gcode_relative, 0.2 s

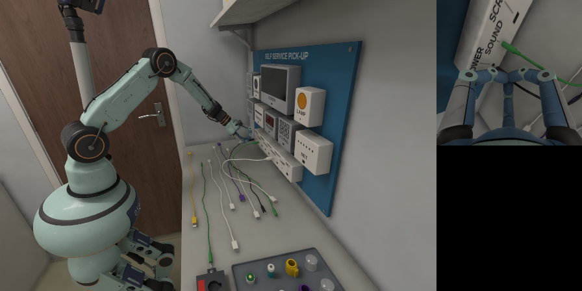R 605 257 107, 66 -20 -72, -73 2 -68, 2, tips 0 -10 130, 7 2 132, -10 4 132. Base. Camera 319 -678 539, 12 90 -42, 98 -17 -9

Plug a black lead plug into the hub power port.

G91 G1 X2.8 Y-0.6 Z1.6 A0.0 B0.4 C-1.9 S0.0
